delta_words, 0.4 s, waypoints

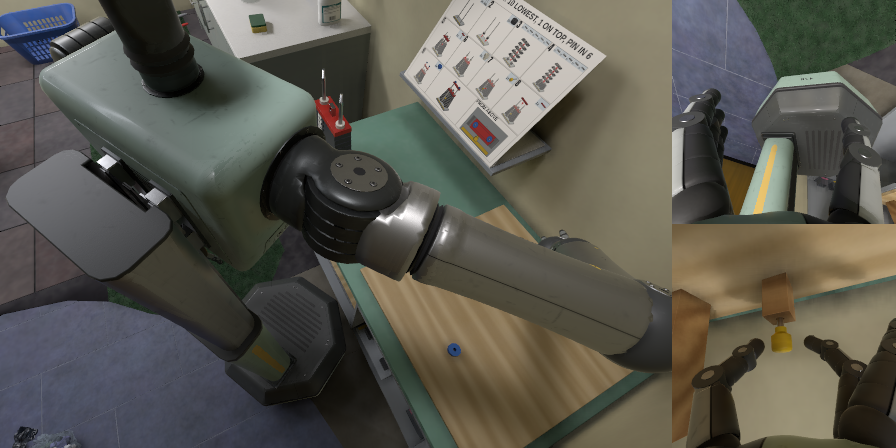R 645 781 325, 69 71 14, -18 -1 98, 43, tips 0 -31 145, 23 103 129, 0 30 147, -23 101 131. L -520 1230 498, 0 98 -21, 75 13 65, 126, tips 0 76 145, 23 -74 147, 0 -74 147, -23 -74 147. Base. Camera 1701, 2 86 51, 100 -2 0

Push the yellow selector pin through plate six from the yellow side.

R down 1 close 10t500505500i500500500m500495500r500502498 L right 0 B500500500
